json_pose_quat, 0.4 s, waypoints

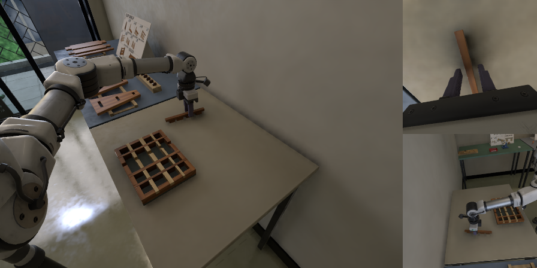R 793 322 30, 0 0 -100, -21 -98 0, 34. Base. Camera 391 -282 542, 46 59 -67, 78 -62 -1
{"arm": {"position": [0.793, 0.322, 0.030], "rotation": [0.000, 0.994, -0.108, -0.001], "gripper": 0.034}, "base": [0.000, 0.000, 0.000]}

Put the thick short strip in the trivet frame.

{"arm": {"position": [0.793, 0.322, 0.018], "rotation": [0.000, 0.994, -0.107, 0.000]}}
